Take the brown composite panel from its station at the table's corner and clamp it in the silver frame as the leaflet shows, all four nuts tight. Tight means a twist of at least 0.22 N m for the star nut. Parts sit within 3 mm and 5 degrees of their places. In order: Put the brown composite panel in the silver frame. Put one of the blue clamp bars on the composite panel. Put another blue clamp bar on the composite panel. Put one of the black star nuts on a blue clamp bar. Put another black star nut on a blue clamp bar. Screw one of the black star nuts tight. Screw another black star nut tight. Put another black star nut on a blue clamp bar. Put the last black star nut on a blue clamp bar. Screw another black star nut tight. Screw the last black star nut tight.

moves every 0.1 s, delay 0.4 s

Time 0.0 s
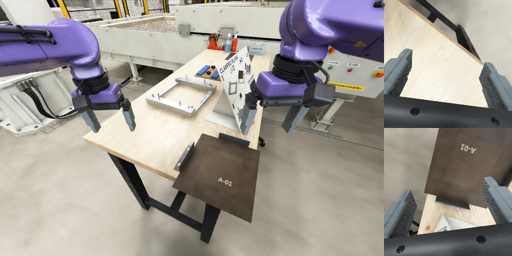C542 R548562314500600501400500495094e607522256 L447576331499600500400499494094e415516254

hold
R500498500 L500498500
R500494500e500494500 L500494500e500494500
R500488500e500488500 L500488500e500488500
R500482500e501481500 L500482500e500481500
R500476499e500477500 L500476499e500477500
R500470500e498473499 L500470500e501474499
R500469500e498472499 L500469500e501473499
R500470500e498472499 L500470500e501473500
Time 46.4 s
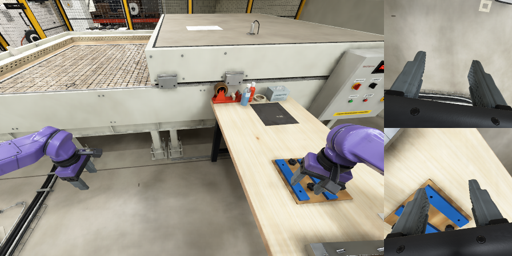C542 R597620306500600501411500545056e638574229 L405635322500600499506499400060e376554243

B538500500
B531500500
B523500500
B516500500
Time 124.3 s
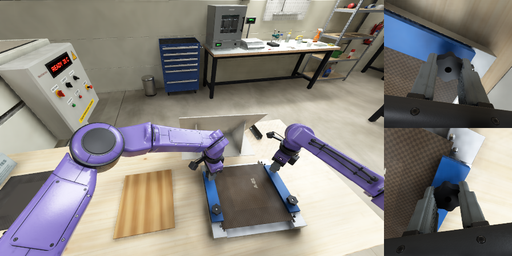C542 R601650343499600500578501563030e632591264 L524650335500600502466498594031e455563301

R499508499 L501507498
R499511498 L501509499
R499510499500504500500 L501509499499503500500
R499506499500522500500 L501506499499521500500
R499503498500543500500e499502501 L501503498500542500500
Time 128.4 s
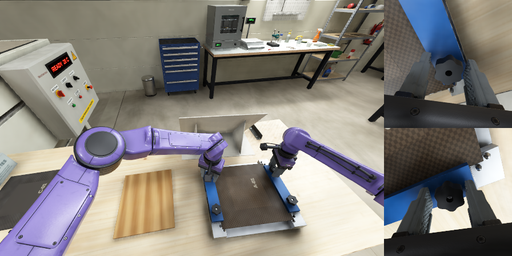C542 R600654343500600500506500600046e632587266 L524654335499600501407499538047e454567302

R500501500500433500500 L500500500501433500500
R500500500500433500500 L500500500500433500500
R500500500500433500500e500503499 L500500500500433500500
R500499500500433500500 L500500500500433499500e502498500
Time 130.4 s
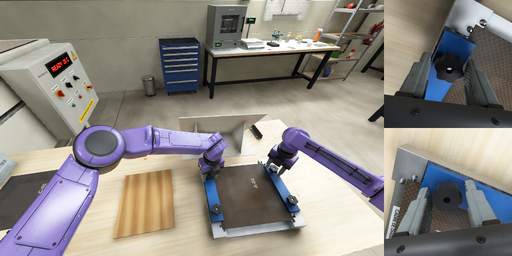C542 R601654342500600500571500430046e632591265 L524653335501600500589499545047e454565302

R501500501500448500500e500502499 L500500500500448500500
R500500500500464500460 L500500500500464500460
R500500500500480500460 L501500500500480500460
R500500500500491500460 L502499500500491500460
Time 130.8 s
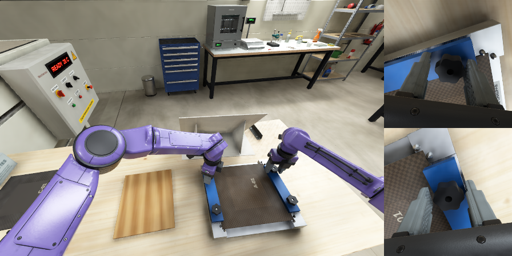C542 R601654343500600499600500503046e632592265 L524654335500600501529499596047e455565302

R499499500500497500490 L502499498500497500490
R499499500500499500490 L502499498500499500490
R499499500500500500490 L502499498500500500490
hold
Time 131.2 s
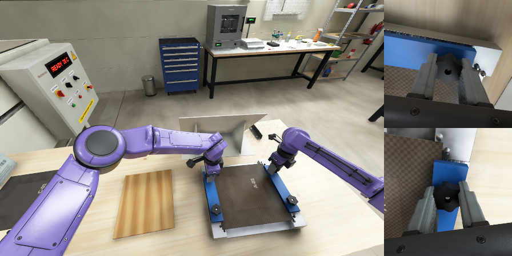C542 R601655343500600499590500544030e632592265 L524654335500600501487499599031e454565302

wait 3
R499499500500523500500 L501500497499523500500
R499499500500545500500e500500500 L500500497499546500500
R499499500501563500500 L500500497499563500500
R500499500501567500500 L500500497499568500500
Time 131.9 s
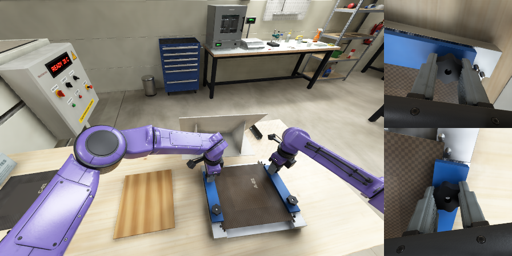C542 R601655343500600499589500545030e632592265 L524654335500600501485499599031e455565302

R500500500501568500500e500499500 L500499497499569500500e500497499
R501500500501568500500 L499499497499569500500
R501500500501568500500 L500499497500568501500
R501499500500568500500 L500499497500568501500
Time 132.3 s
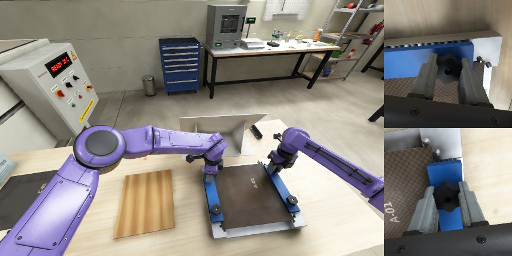C542 R601655343500600499600500507030e632592265 L524654335500600501525499597031e454565302

R502499500501568500500e500498501 L500499498499569501500
R502499500501568500500 L500499498500569501500
R502499500500567500500 L500499498500569501500
R502499499500567500500e500500500 L500499498500568501500
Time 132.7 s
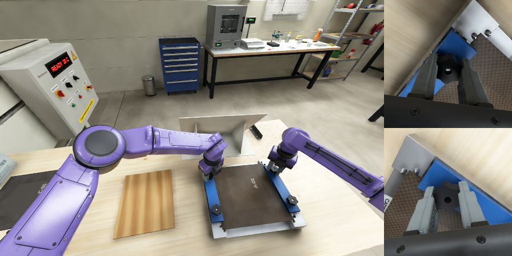C542 R600655342499600500574500432030e632591265 L524654335501600501587499549031e454565302

R502499499500567500500 L500499498500568501500
R502499498500568500500 L500499498500568501500
R502499498500568500500 L500499498500568501500
R502499498500568500500 L500500498500569501500
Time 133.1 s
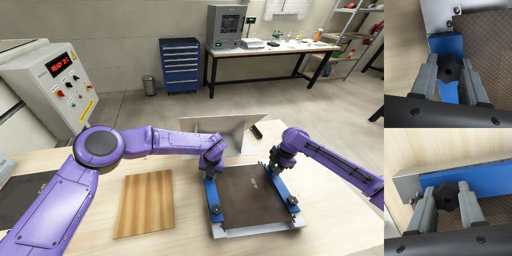C542 R600655342499600500502500400030e632590265 L525654335501600499596499471031e454566302

R502499497500568500500e501499498 L500499498500569501500
R501499497500568500500 L500499499500569500500
R501499496500567500500 L500499499500568500500
R501499496500567500500 L501499499501567500500
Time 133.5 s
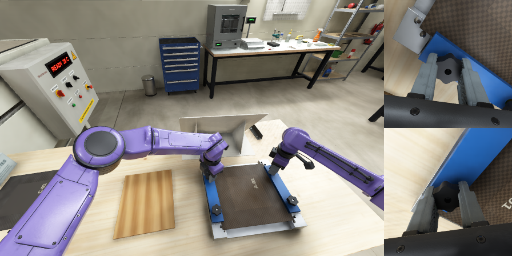C542 R600655342500600501429500429030e632590265 L525654334500600499545499411031e454566302

R500499496500567500500 L501499499500567500500
R500499496500568500500e500499499 L501499499500567500500e501497498
R499499497500568500500e500500500 L500499498500568500500
R499499497500568500500 L500499498500567500500
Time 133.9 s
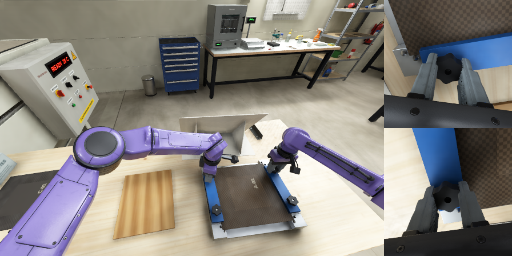C542 R600655343500600501400500502030e632589265 L524654334499600499466499406031e453567302

R499499497500567500500 L500499498500567500500
R499499497500565500500 L500499498500565500500
R499499498500552500500e500500500 L500499498500552500500
R499499498500536500516 L500499497500536500516
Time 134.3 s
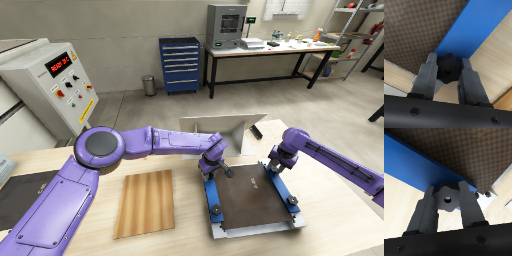C542 R600655343501600500432500574030e632588265 L524654334499600500409499459031e454566302

R498499498500520500500 L500499497500520500500
R499499498500506500500 L499500499500506500500
R499500499500481500500 L499500501500481500500
R500500500500457500500 L499501501500457500500
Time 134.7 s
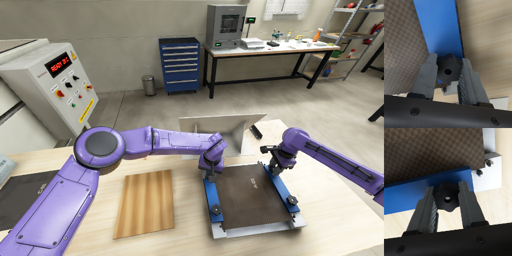C542 R600655343501600500502500600030e632587265 L524654335499600501406499533031e454566302

R500500500500440500500 L500500500500440500500
R500500500500434500500e500504499 L500500500500434500500e502499500
R500500499500433500500 L500499500500433500500
R500500500500433500500 L500500501501433500500
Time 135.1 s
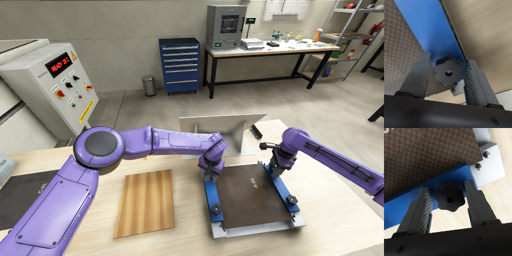C542 R600655343501600500513500599046e632588266 L524654335499600501410499544047e454567302

R500500500500433500500 L500500500501433500500
R500500500500433500500e499504501 L501500500501433500500
R499500499500433499500 L501500500500433500500
R499500499500433499500 L500500500500433500500
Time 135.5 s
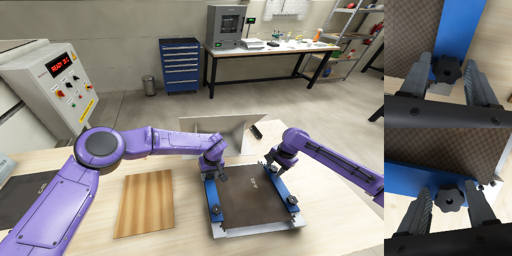C542 R600655343501600500442500582046e632588265 L524654334499600500404499471047e454566302

R499500500500433499500 L499500499500433499500e500497500
R500500500500433500500 L499500499501433499500
R500499500500433500500e500503499 L499499500501433500500
R500499500500433500500 L500499500500433500500
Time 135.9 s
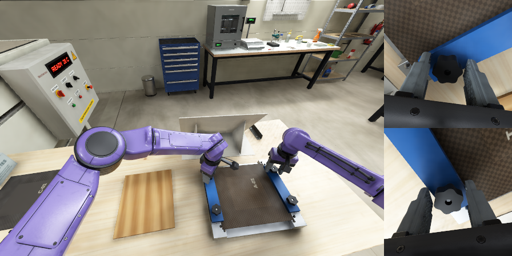C542 R600655342500600501401500515046e632589265 L524654334499600500454499411047e454567302

R500499500500433499500 L500499500500433500500
R500500501500432499500 L500500500500433500500
R500500501500432500500e499505500 L500501500500433500500
R500500500500433500500 L500500500500432500500
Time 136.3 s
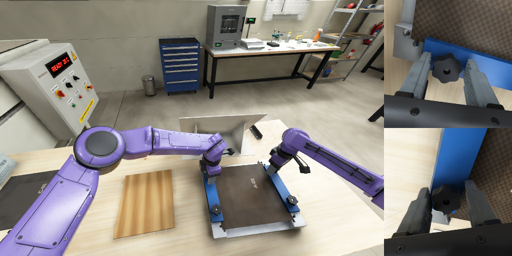C542 R600655342500600501420501439046e632589265 L524654334500600499532499405047e454566302

R500499499500433500500 L500500499500432500500
R500499500500433500500 L500500499500433500500
R500499500500433500500 L500500499500433500500e502496499
R500500501500433500500e499505500 L499500500500433500500
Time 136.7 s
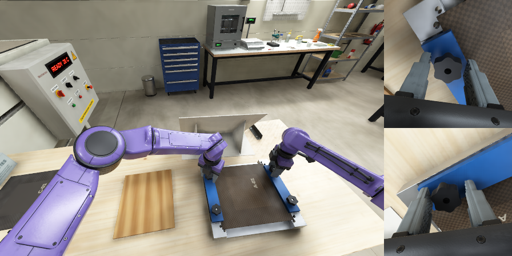C542 R600655342500600501489501401046e632590265 L524654335500600499590499457047e454566302

R500500500500433500500 L500500500500433500500
R500500500500433500500 L500499500500433501500
R500500500501433500500 L500499499500433501500
R500500500501435500500e500503499 L499499499500435500500
